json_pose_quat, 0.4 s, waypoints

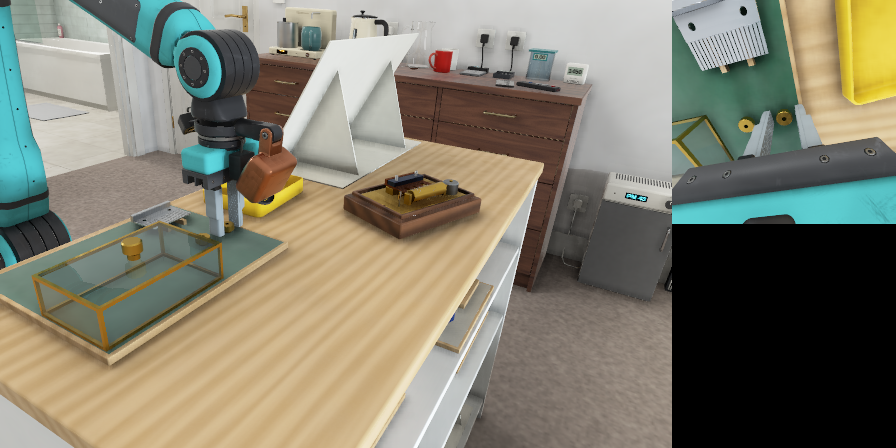R 626 -31 25, 0 0 -100, 7 100 0, 30. Camera 1044 -549 334, -38 82 -42, 90 44 5
{"arm": {"position": [0.626, -0.031, 0.025], "rotation": [0.001, 0.034, 0.999, -0.001], "gripper": 0.030}}

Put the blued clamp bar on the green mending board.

{"arm": {"position": [0.627, -0.031, 0.033], "gripper": 0.033}}
